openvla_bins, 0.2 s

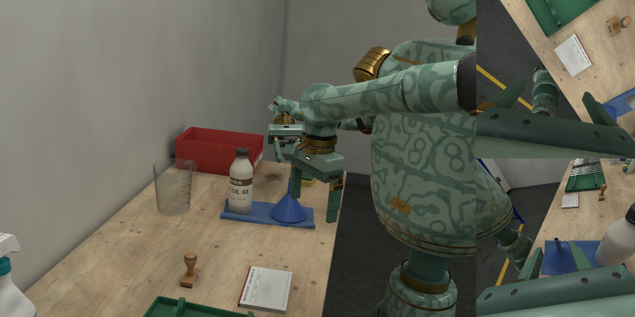R 155 -1 1437, 5 79 -61, -100 0 -9, 50. L 155 95 975, -3 93 35, -49 -32 81, 110. Camera 1570, 3 -93 -35

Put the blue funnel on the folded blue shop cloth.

128 112 128 135 128 130 117 128 128 128 128 128 128 255
